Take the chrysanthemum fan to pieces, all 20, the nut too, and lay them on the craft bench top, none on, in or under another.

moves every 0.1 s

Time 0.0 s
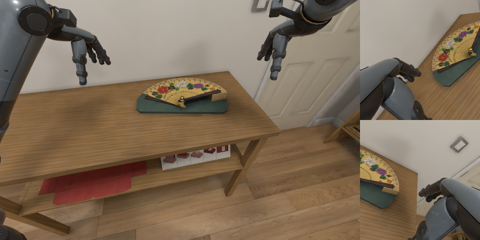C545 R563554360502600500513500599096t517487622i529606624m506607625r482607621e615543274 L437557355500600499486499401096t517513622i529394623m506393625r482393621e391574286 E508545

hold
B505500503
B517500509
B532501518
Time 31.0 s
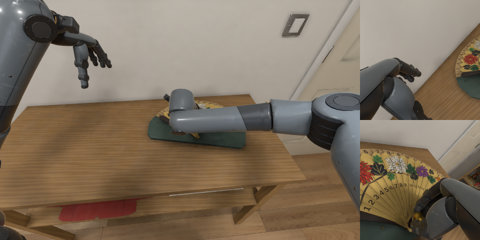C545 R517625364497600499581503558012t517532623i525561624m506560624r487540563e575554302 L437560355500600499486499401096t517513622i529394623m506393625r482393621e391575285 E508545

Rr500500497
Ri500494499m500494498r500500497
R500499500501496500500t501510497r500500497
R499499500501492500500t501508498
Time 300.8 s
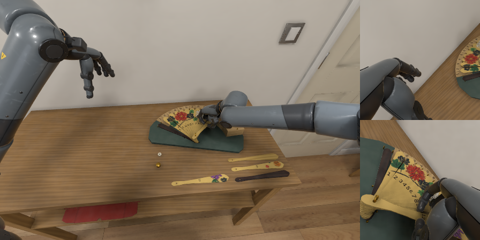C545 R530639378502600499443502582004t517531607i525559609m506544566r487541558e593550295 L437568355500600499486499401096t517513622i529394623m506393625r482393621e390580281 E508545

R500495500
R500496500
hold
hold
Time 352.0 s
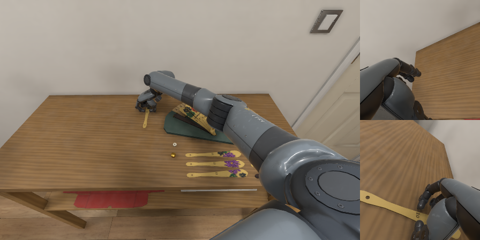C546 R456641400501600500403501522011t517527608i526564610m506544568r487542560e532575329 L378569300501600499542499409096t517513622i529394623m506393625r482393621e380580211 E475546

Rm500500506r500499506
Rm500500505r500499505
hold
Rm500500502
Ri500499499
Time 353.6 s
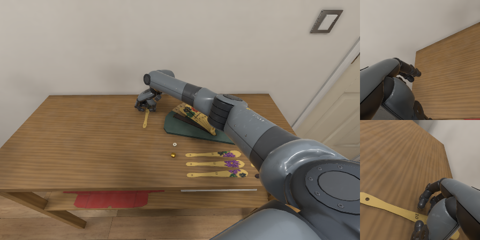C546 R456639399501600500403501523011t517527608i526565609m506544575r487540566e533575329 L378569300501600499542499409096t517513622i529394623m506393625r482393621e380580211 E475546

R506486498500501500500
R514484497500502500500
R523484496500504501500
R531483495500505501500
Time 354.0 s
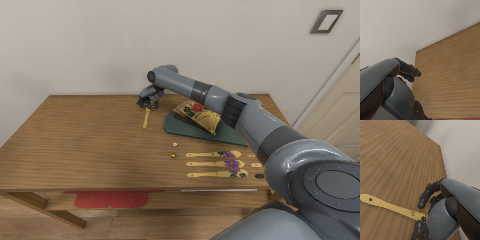C546 R461633398500600500403500526011t517527608i526565609m506544575r487540566e545575330 L378569300501600500542499409096t517513622i529394623m506393625r482393621e380580211 E475546

R536484493500505501500
R538483492500506501500e550494495
R539484492500507501500
R538484492500506501500 L500500499
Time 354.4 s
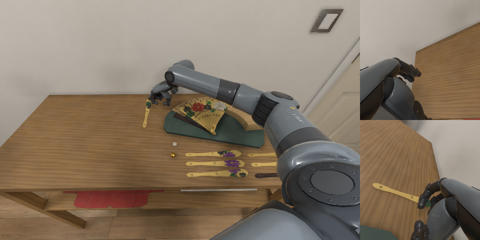C546 R477625396499600501406499535011t517527608i526565609m506544575r487540566e566573328 L378568300501600500542499409096t517513622i529394623m506393625r482393621e380580212 E475546

R538486492500506501500
R539488492500506501500
R541491492500507501500
R543495492500507501500
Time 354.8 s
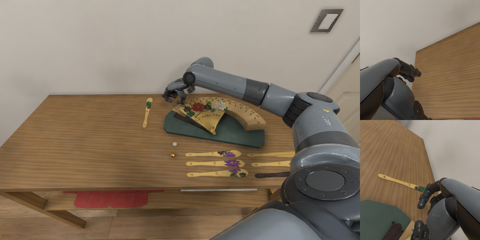C546 R494619392498600502410497544011t517527608i526565609m506544575r487540566e583568322 L378568300501600500542499409096t517513622i529394623m506393625r482393621e380580211 E475546

R543499492500507501500
R543501492500507501500
R542501491500507501500e529478478
R542501491500506501500
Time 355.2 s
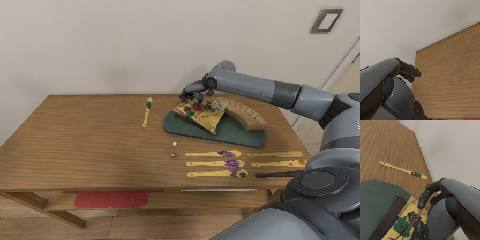C546 R513619389496600504416495553011t517527608i526565609m506544575r487540566e598561312 L378568300501600500542499409096t517513622i529394623m506393625r482393621e380580211 E475546

R543502492500506501500
R543502492500507501500
R543502492500507501500
R541502492500507501500
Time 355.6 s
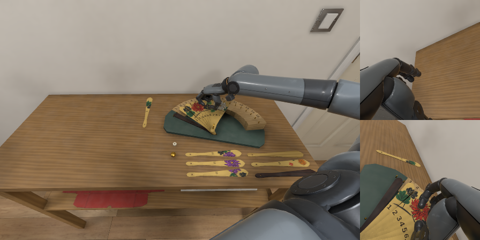C546 R532619386495600505422493562011t517527608i526565609m506544575r487540566e607548302 L378568300501600500542499409096t517513622i529394623m506393625r482393621e380580212 E475546

R536503493500506501500
R529504494500505500500
R518508496500503500500
R510512498
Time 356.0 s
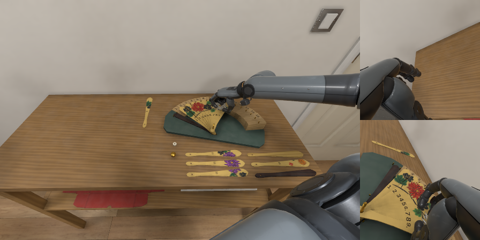C546 R544622383494600506426492567011t517527608i526565609m506544575r487540566e609539297 L378568300501600500542499409096t517513622i529394623m506393625r482393621e380580212 E475546

R504513499
R502514499
R501512499
R501510500500501500500 L500500500
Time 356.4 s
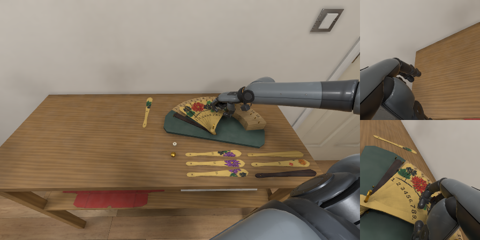C546 R545627383494600506426492567011t517527608i526565609m506544575r487540566e609542297 L378568300501600499542499409096t517513622i529394623m506393625r482393621e380580212 E475546

R501508500
R500506500
R500505500
R500503500
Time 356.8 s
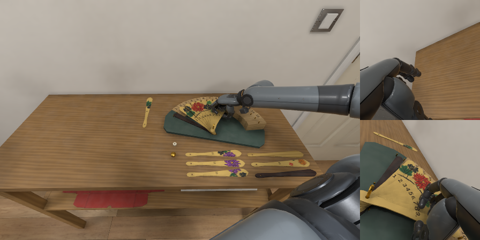C546 R546630383494600506427492568011t517527608i526565609m506544575r487540566e609544298 L378568300501600499542499409096t517513622i529394623m506393625r482393621e380580212 E475546

R500502500
hold
R500501500
hold
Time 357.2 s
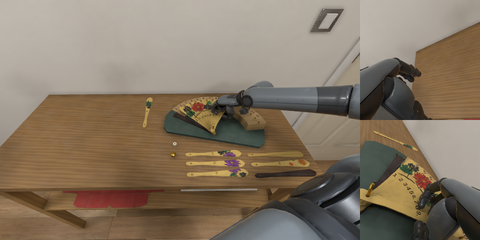C546 R546631383494600506427492568011t517527608i526565608m506544575r487540566e609545298 L378568300501600500542499409096t517513622i529394623m506393625r482393621e380580212 E475546

hold
Ri500501501
Rt500502500i500498501
Rt500505500i499496501
Ri499495500
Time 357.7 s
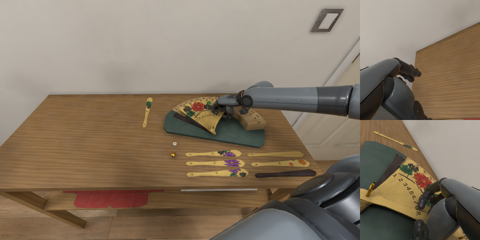C546 R546631383494600506427492568007t517530608i525562609m506544575r487540566e609545298 L378568300501600500542499409096t517513622i529394623m506393625r482393621e380580212 E475546

Ri499495500
Rt500497500i500498500
Rt501499499i500498499m500500499
Rt501502498i500497498m500500497r500500497
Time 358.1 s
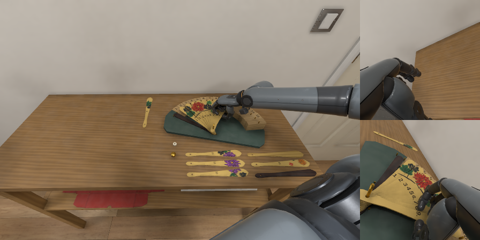C546 R546631383494600506427492568007t517529607i525560609m506544574r487540566e609545298 L378568300501600500542499409096t517513622i529394623m506393625r482393621e380580212 E475546

Ri500498499
Rt500503499i500497499m500500497r500500497
Rm500500497r500500497
Rm500500497
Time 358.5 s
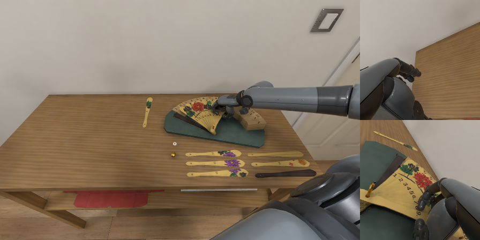C546 R546631383494600506427492568006t517530607i525560609m506544570r487540562e609545298 L378568300501600500542499409096t517513622i529394623m506393625r482393621e380580212 E475546

Rm500500497r500500497
R500499500499500498500m500500497r500501498
R500498500498500497500
R499497500498500496500r500501499
